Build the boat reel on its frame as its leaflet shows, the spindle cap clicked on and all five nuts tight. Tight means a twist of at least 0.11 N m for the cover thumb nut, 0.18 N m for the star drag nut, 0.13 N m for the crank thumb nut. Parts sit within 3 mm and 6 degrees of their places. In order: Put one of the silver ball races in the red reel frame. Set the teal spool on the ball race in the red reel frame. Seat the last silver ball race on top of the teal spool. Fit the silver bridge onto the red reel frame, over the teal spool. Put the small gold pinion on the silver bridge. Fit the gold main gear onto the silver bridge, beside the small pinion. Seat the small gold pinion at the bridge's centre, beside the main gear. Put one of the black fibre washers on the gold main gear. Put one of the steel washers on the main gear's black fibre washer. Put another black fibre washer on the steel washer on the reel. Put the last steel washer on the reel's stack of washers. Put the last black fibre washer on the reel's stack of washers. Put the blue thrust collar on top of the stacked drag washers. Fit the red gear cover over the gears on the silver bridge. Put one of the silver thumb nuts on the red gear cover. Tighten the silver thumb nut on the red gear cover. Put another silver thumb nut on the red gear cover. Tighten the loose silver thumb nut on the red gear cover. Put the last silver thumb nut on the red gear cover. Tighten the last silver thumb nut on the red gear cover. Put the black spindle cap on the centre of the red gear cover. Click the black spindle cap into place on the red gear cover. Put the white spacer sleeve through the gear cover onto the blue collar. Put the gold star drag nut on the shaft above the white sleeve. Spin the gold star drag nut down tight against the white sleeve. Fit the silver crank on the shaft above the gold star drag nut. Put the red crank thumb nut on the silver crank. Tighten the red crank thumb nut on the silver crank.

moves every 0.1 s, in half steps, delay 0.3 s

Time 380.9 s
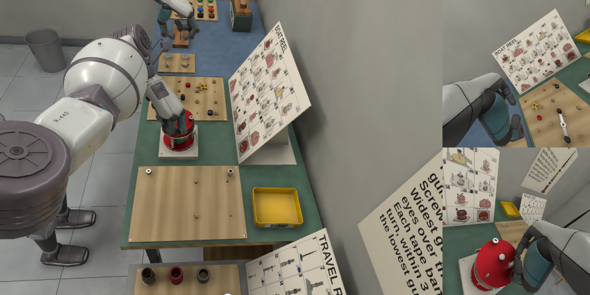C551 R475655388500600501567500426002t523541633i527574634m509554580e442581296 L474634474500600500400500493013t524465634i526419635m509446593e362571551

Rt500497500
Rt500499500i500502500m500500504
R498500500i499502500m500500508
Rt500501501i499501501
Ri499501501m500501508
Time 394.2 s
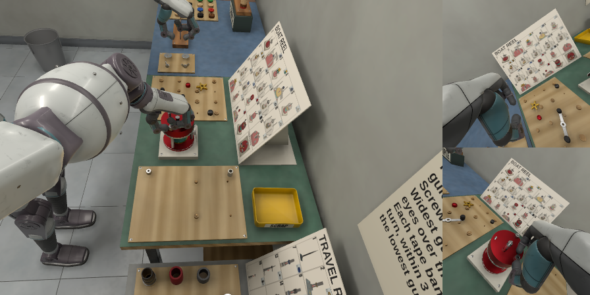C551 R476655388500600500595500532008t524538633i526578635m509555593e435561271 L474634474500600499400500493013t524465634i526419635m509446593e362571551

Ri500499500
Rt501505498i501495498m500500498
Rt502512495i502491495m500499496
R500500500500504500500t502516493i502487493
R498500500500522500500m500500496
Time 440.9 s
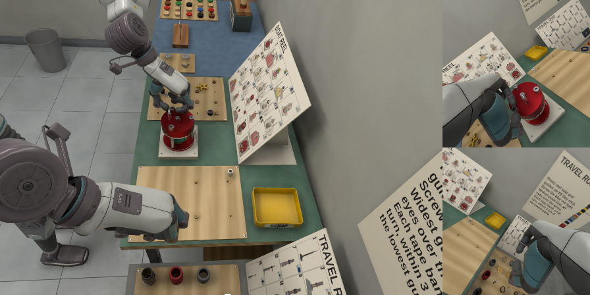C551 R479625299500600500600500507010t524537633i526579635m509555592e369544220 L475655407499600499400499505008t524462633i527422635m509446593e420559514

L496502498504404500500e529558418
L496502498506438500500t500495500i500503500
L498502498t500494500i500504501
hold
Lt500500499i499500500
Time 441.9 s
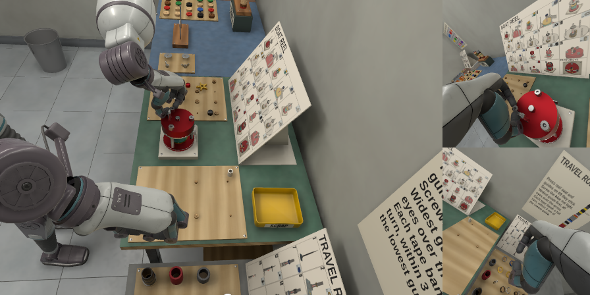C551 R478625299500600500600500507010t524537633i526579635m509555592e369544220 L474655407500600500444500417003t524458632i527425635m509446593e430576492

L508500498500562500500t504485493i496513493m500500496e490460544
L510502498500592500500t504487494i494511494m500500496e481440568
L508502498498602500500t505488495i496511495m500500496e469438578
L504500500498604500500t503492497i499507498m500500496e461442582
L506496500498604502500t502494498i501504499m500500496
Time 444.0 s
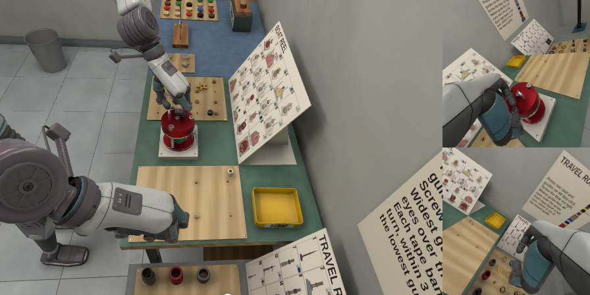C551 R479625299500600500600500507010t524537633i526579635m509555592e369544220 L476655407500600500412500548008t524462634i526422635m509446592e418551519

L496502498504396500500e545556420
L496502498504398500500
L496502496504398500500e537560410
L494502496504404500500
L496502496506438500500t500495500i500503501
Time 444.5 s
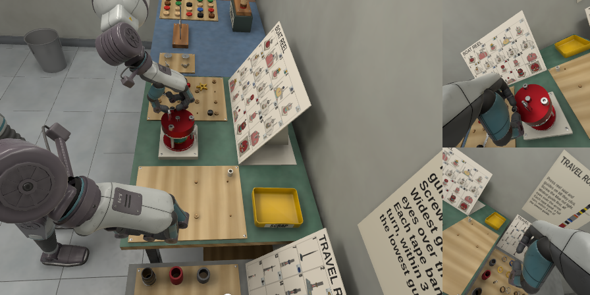C551 R479625299500600500600500507010t524537633i526579635m509555592e369544220 L475655407500600498409499459008t524462633i526422635m509446592e424566508

Lt500494500i501505501
hold
Lt500496498i500503498
L500504500500500502500t501489494i501510494m500500497
Lt502482491i503516491m500501496
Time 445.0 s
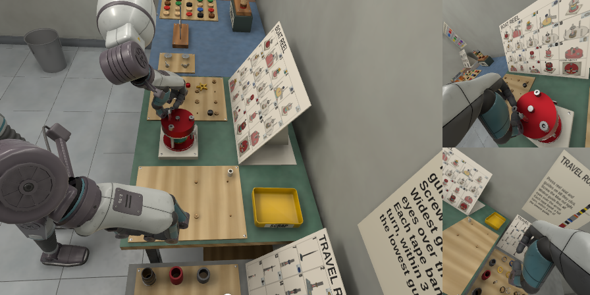C551 R479625299500600500600500507010t524537633i526579635m509555592e369544220 L474655407500600500444500417003t524459634i527425636m509446592e430578493

L502500500500522500500e500480516
L504500500500562500500m500500496
L506502502498592500500t502487493i502513493m500500496e479440570
L506502500498602500500t503489495i501511495m500500496
L506502500498602500500t503491496i501509496m500500496e461440580
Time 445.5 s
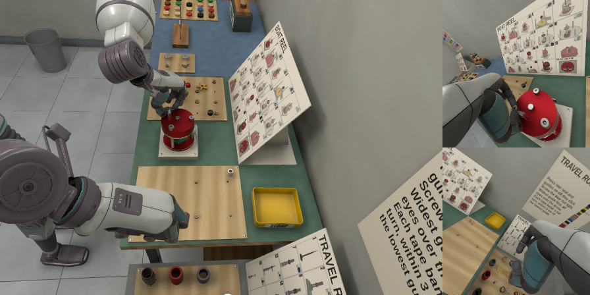C551 R479625299500600500600500507010t524537633i526579635m509555592e369544220 L474655407500600500435500424000t524455632i528427634m509446589e430576493

L506502498498602500500t503492496i501508496m500500496
L504502496498604500500t502493497i501507497m500500496e461442566
L504502496496604502500t502494498i501505498m500500497
L504500496496580502500t501497499i501503499m500500501e484444530
L502500498496538500500t500501500i500500501m500500505
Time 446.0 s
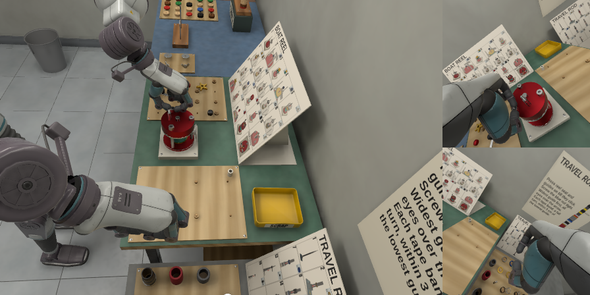C551 R479625299500600500600500507010t524537633i526579635m509555592e369543220 L475655407500600501400500506000t523455632i527428634m509446582e422561512

L502500498498510500500t500501500i500499500
Lt500502500i500498500m500500503
Lt500502500i499497500m500500502
Lt500502500
Lt500504500i499497500
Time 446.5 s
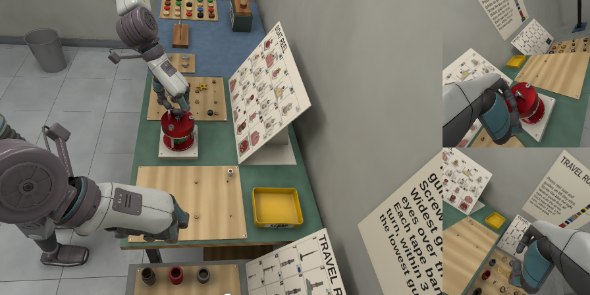C551 R479625299500600500600500507010t524537633i526579635m509555592e369544220 L475655407500600501414500550000t523457633i527427635m509446585e418551519

Li500498500m500500501
Li500498500m500500503
Lt501501500m500500504
L498502500500478500500m500500504
L496502502500438500500e506546486
L496502502500410500500t500500501m499500502
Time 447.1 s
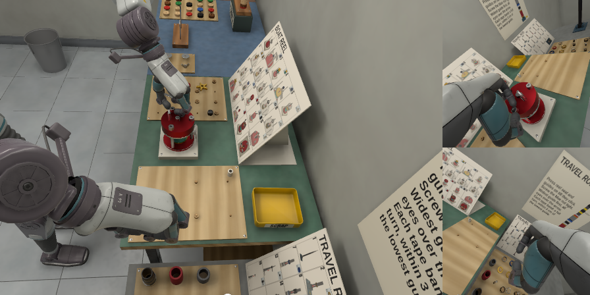C551 R479625299500600500600500507010t524537633i526579635m509555592e369544220 L476655407500600500413500550007t523462633i527423635m509446587e418551519

L496502500502400500500e534562444
L496502498502396500500e541556428
L496502498504396500500m500499501
L496502498504396500500i499499501e539560412
L496502498504398500500
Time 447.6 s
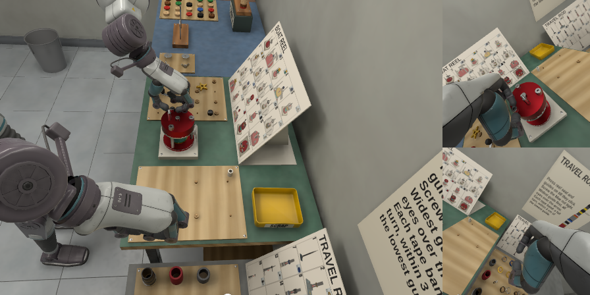C551 R479625299500600500600500507010t524537633i526579635m509555592e369544220 L475655407499600499400499496008t524462633i527422634m508446592e421562513

L496502496506420500500t500498500i499501501
L496502498506460502500t500495500i500505501
L498502498i500505500
Lt500496500e506494492
Lt501495498i501505498m500500499
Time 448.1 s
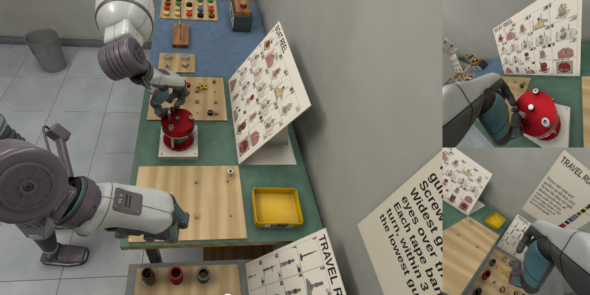C551 R479625299500600500600500507010t524537633i526579635m509555592e369544220 L474655407500600498440499420008t524462633i526422635m508446593e429577494

L502502498500500500500t501488494i502511494m500500496
L502504498500506500500t502483491i503516491
L502502500500542500500t502486493i503515492m500500496
L504502502500580500500t502488494i502513494m500500496e485450560
L504502502500598500500t502490496i502511495m500500496
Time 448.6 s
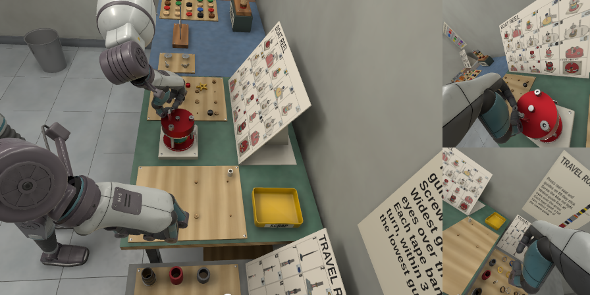C551 R479625299500600500600500507010t524537633i526579635m509555592e369543220 L474655407500600500444500417000t524456632i527427635m509445592e430577492

L506502500498602500500t502492497i501509496m500500496e465440580
L504502498498604500500t502493497i501508497m500500496
L506500498498604500500t502495499i501505499m500500496e459440572
L506500498498604502500t501497499i500502499m500500496
L504500498498598500500t501497499e478434542
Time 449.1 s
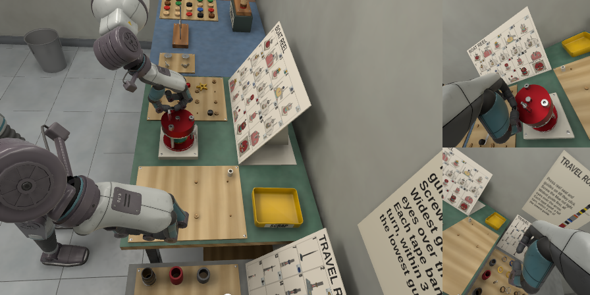C551 R478625299500600500600500507010t524537633i526579635m509555592e369544220 L474655407500600501405500469000t523455632i527430634m509445585e425566506

L504500500498562498500t501499499i500499499m500500501
L504498502498524500500t500503501i499495501m500500507
Lt500505501i499493501m500502510
L504498500500502500500i499493501m500501509
Lm499500507
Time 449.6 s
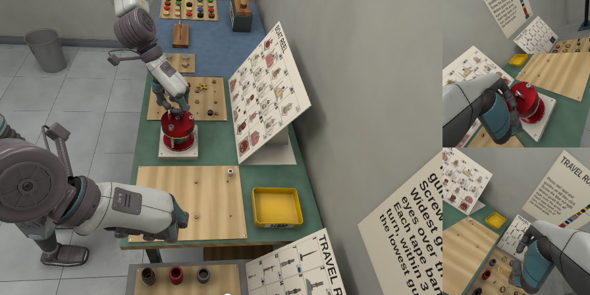C551 R478625299500600500600500507010t524537633i526579635m509555592e369544220 L475655407500600500412500548000t524456632i527429634m509445580e418552519

hold
hold
hold
hold
L498502502502458500500e502534490
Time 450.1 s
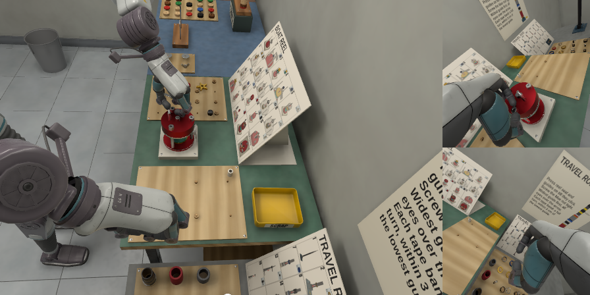C551 R479625299500600500600500507010t524537633i526579635m509555592e369544220 L476655407500600500413500550007t524461633i526422635m508446593e418551519

L498502502502416500500e512560474
L496502500502400500500
L496502500502398500500e537562436
L496502498502396498500e543556422
L498502498504396498500
L496502498504398500500e537562410
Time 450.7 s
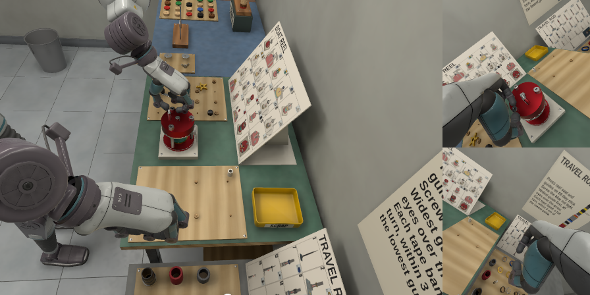C551 R479625299500600500600500507010t524537633i526579635m509555592e369543220 L475655407499600499400499505007t524462633i526421635m508446593e420560515

L494502498504404502500
L496502496504440502500t500495500i500503500
L500502498504476502500i500505500
L500502500504496500500
Lt501500500i499500500
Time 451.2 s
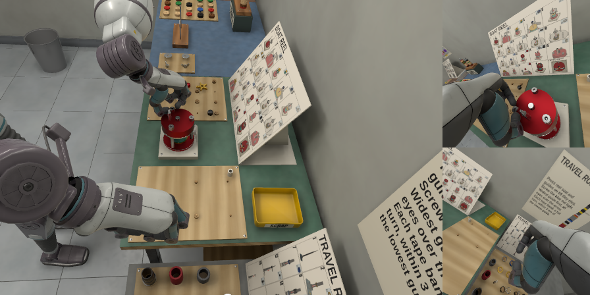C551 R479625299500600500600500507010t524537633i526579635m509555592e369544220 L474655407500600498436498423007t524462633i526421635m508446593e428576496

L500502500t501495498i501504498m500500498
Lt500501500i500501500m500499500
L504502500500522500500t500501500i500500501e500480516
L504500502500562500500t501494497i501506497m500500499
L504502502500592500500t502485493i503513493m500501496e479440572
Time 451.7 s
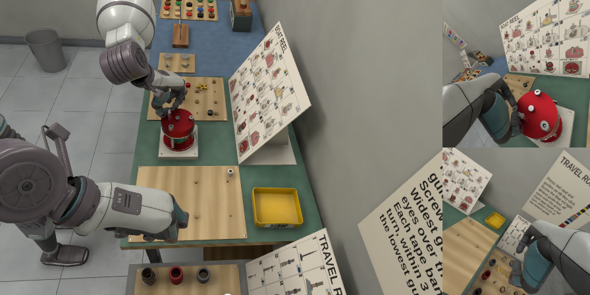C551 R479625299500600500600500507010t524537633i526579635m509555592e369544220 L474655407500600500444500417002t524458633i527425635m508446593e429578492

L504502502498602502500t502482492i503516492
L504500502498602502500t502485493i502513493m500500496e461440582
L504500500496602500500t502486494i501513494m500500496e459442578
L504500498496604500500t501488495i501511495m500500496
L504500498496604500500t502489495i502510495m500500496e468438554
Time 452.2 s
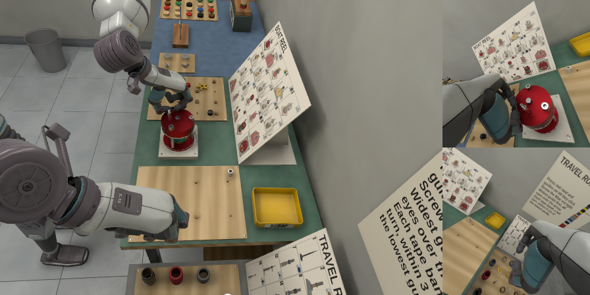C551 R479625299500600500600500507010t524537633i526579635m509555592e369544220 L475655407499600501408500461000t524457632i528427634m508446590e426568504

L504500498496580500500t501495498i501505498m500500499
L502500500498540500500t500500499i500501500m500500502
L500500498498512500500t499500500i500500499m500500503
Lt499501500i500499500
Lt500501500
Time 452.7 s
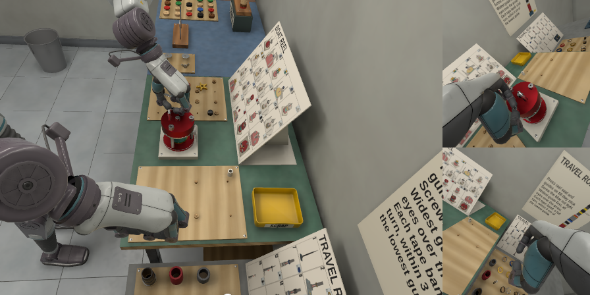C551 R479625299500600500600500507010t524537633i526579635m509555592e369544220 L476655407500600501411500546000t525457633i527427635m508446584e418552519

Lt500502500i500498500
Lt500504500i500497500
hold
Lt500502500
Li499498500m500500502
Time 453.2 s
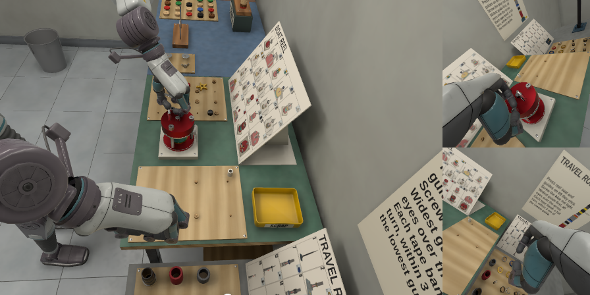C551 R479625299500600500600500507010t524537633i526579635m509555592e369544220 L475655407500600500414500550002t524459633i527426635m508446587e418551519

L500502500500478500500m500500504
L498502502500438500500m500500504e506546482
L496502502500408500500
L496500500502398500500t500500501m500500502e534560444
L496504498502398500500
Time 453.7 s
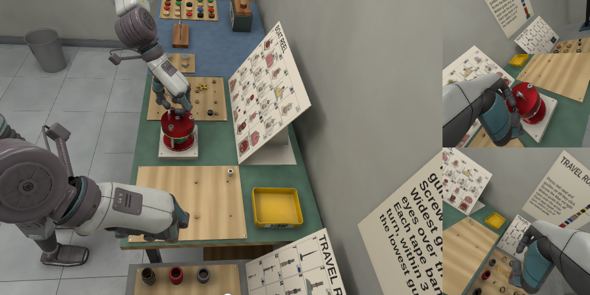C551 R479625299500600500600500507010t524537633i526579635m509555592e369544220 L476655407500600500408500540007t524462633i526422635m508446590e418553519

L496502496504398500500e545556416
L496502498504396500500
L494502496506396500500i500499501m500499501e535560408
L494502496506420502500t500496500i500503501
L496500496504460500500t500495500i500504501
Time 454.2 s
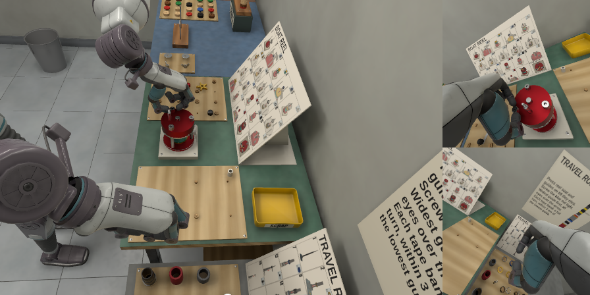C551 R479625299500600500600500507010t524537633i526579635m509555592e369544220 L475655407499600498413498451007t524462633i526422635m509446592e425569506

L500502500504512500500i500505500
L502504502502562500500t501496498i501504498m500500499e492460540
L504504504500592500500t501489494i502511494m500500496
L504502502500602500500t500499500i500502500m500501500e471438580
L504500502500604500500t500497499i501504499m500501500
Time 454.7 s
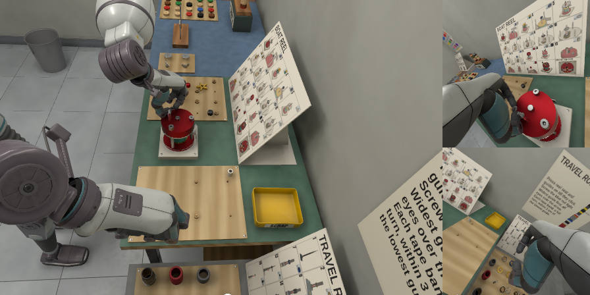C551 R479625298500600500600500507010t524537633i526579635m509555592e369544220 L474655407500600500434500424003t524458634i527425636m509445593e429577494

L504500500498604502500t501490495i502510495m500500498e459440578
L502502500496602502500t501484492i503515492m500501496
L502500500496602500500t501487494i502512494e468436554
L502500500496582500500t500494497i501506497m500501500
L502500498496542500500t499501500i500499500m500499503
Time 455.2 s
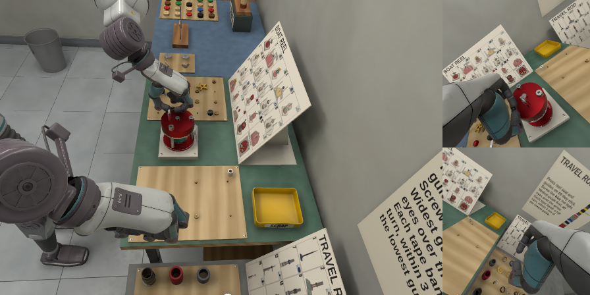C551 R479625299500600500600500507010t524537633i526579635m509555592e369544220 L475655407499600502400499507000t525457633i527428634m509446590e422562512

Lt498502500i500498500m500499503
Li500498500
Lt500502500i500498500
Lt500502500i500497500
Lt500503500i500497500
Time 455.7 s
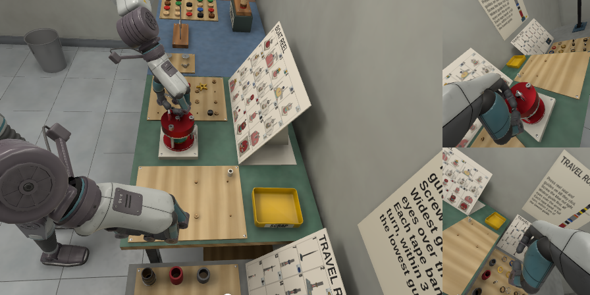C551 R479625299500600500600500507010t524537633i526579635m509555592e369544220 L476655407500600501414500550002t525458633i527427634m509446591e418552519

hold
L500500500i499498500
Lt499501500m500500501
Li499499501
Lt499500501
hold
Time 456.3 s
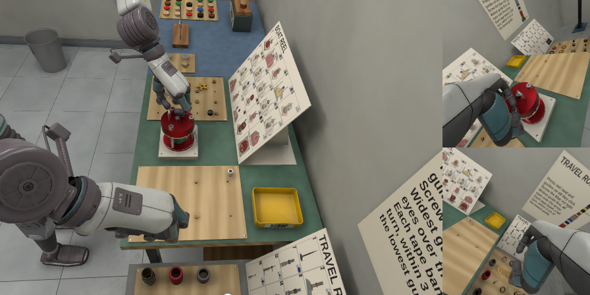C551 R479625299500600500600500507010t524537633i526579635m509555592e369544220 L476655407500600500413500550007t525462633i527423635m509446591e418552520

hold
L498502500500458500500e504532490
L496502502502414502500
L494504500502394500500e528570448
L496502498502394498500i500499500
L496502498504394498500e543560418
L494504498504400500500
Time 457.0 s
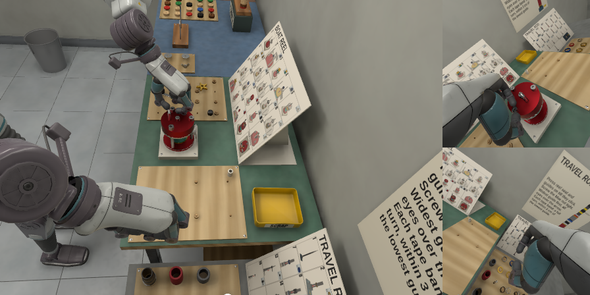C551 R479625299500600500600500507010t524537633i526579635m509555592e369544220 L475655407499600500403499523007t524462633i526422635m509446592e418558517

L496502496504436500500t500496500i500504501e529534440
Lt500495500
L498502500504496500500i500505501
Lt500496500i501506500
Li501506500
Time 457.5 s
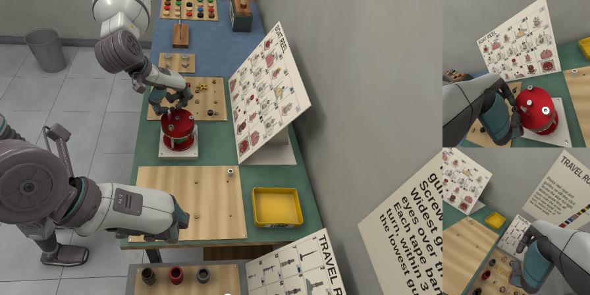C551 R479625298500600500600500507010t524537633i526579635m509555592e369544220 L475655407500600498419499442007t524461634i526422635m509446592e426573501

Lt500497499i501506499
L500504500500512502500t501496499i501506499
L500504500500534502500t501495499i500501499
L498504502500550500500
L498504502500556500500t501497498i500505497e480468544
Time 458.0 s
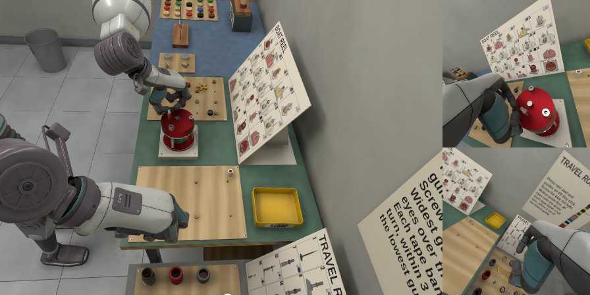C551 R479625299500600500600500507010t524537633i526579635m509555592e369544220 L475654407500600500420500440001t523458634i527428637m509445593e427572500

L502506502500556500500t501493496i502511495m500500497
L502504500498556500500t502488494i503516492m500501496
L500504500498558500500t501486493i503516491e476470542
L500504498498558500500m500500496
L500502498498544500500t500493497i502508496m500500499
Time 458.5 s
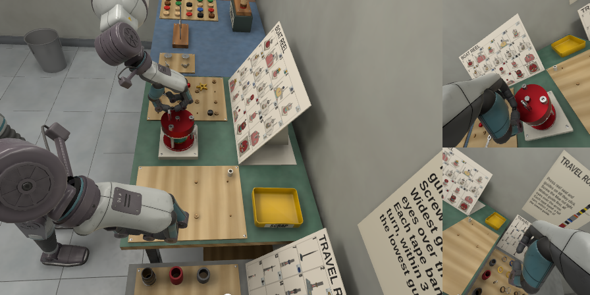C551 R478625299500600500600500507010t524537633i526579635m509555592e369544220 L475654407500600501404500472000t524457633i527428636m509445593e423566509

L500502498498522500500t499500500i501500500m500499502
Lm500500503
Lt499501500i500499500
L500504500500502500500t500502500i499497500
Lt500503500i499496499m500500501
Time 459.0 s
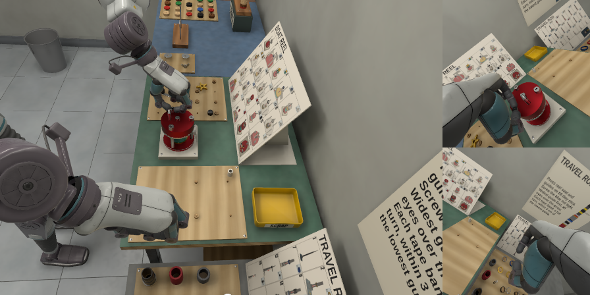C551 R479625299500600500600500507010t524537633i526579635m509555592e369544220 L475654407500600500401500517000t526457633i527429636m509446588e419560517

L500502504t500504500i499494499m500500502
Lt499502500
hold
hold
L500500498500484502500m499500501
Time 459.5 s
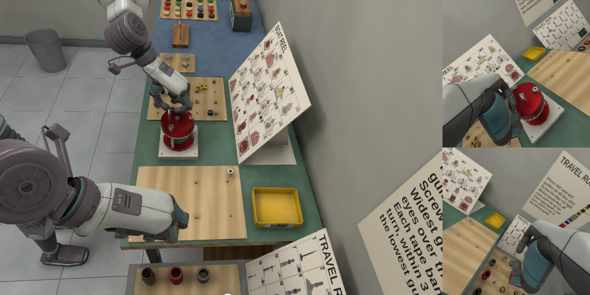C551 R479625299500600500600500507010t524537633i526579635m509555592e369544220 L475655407500600500402500518006t525461633i527424635m509446591e419560517

L498502500500454502500e518522470
L498502500500432500500
L498502498502426500500e532540444
L496502498504426500500i500501500
L496502498504426500500e531540434
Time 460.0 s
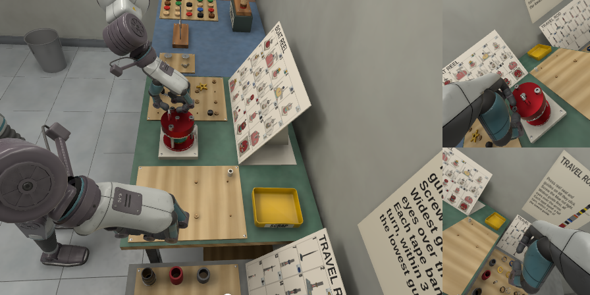C551 R479625299500600500600500507010t524537633i526579635m509555592e369544220 L475655407499600500400499503008t524462633i527421635m508446593e420562515

L496502498502440500500t500497500i500503500
L498500498502470500500t500495500i500504500
Li500504500
Li500504500
L500502500502500500500t500498500i500499500
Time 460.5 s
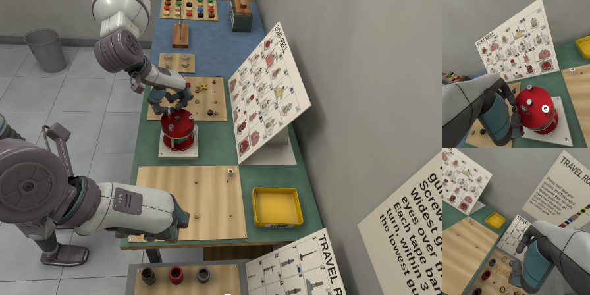C551 R479625299500600500600500507010t524537633i526579635m509555592e369543220 L475655407500600499418499443007t524462633i527422635m508446593e426572501

L502502500t500497500
L502502500500512500500t500497500
L504502500500534500500t500496500e492478526
L504502502500550500500t501498499i500503499m500500499
L502502502500556500500t501493496i501508497m500500496
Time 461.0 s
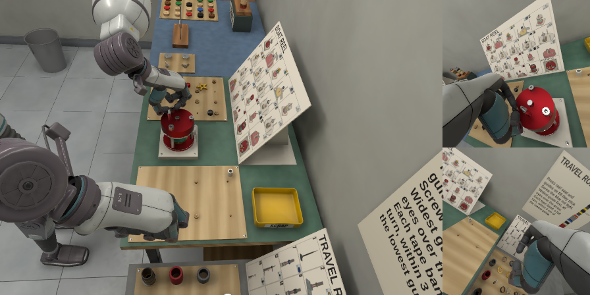C551 R479625299500600500600500507010t524537633i526579635m509555592e369543220 L474655407500600500420500440003t524458633i527424635m508446593e427573500

L502502502500556500500t502488493i502513494e478466546
L502500500498556500500t500499499i500501500m500500501
L504500500498556500500t501493497i501505498m501500500
L504500500498556500500t501488494i502510495m501500496e476468540
L504500500498544500500t500494498i501505498m500500497
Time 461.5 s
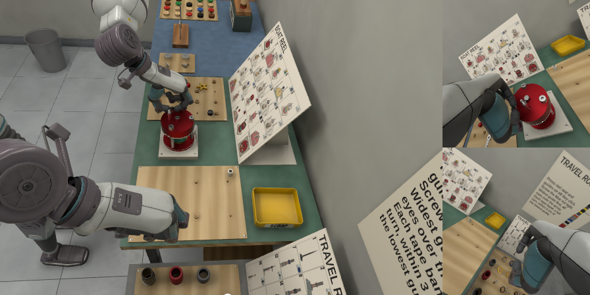C551 R479625299500600500600500507010t524537633i526579635m509555592e369544220 L475655407500600501403500478000t525456632i527427634m508446590e423566509

L502500500498522502500t499500500i500499500m499500501
Lt499501500
L502500500498502500500i500499500
Lt500502500i500498500
Lt500502500
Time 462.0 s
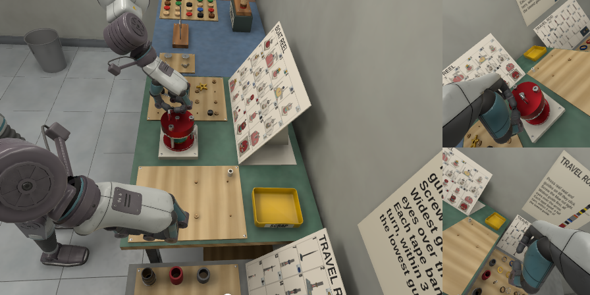C551 R479625299500600500600500507010t524537633i526579635m509555592e369544220 L475655407500600501401500517000t526456633i527426635m509446588e419559516

Lt500503500i500498500
Lt500503500
Lt500502500i499499500
Li499499500m500500501
Lt499501500i499499500m500500502
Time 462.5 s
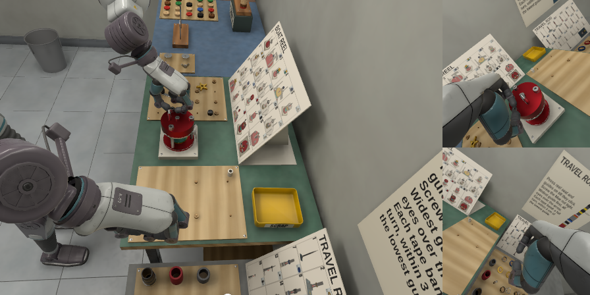C551 R479625299500600500600500507010t524537633i526579635m509555592e369544220 L475655407500600500402500518004t525459633i527424635m508445591e419559517

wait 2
Li500499500
hold
L500500500500484500500
L498500500500454500500e518526472
L496502500500432502500
L496502498502426500500e532540444
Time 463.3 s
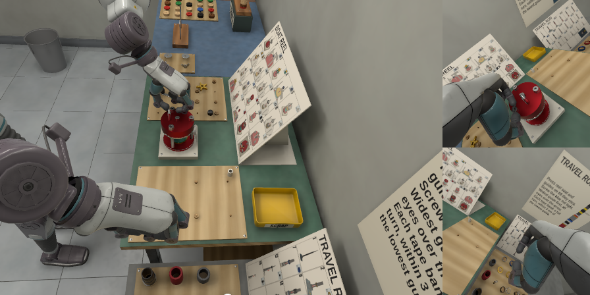C551 R479625299500600500600500507010t524537633i526579635m509555592e369544220 L475655407500600500401500517008t524462633i526422635m508446592e419559517

L498500498504424500500
L498502496504424500500e531542434
L496504498502442500500
L498500498504470500500i500500501
hold
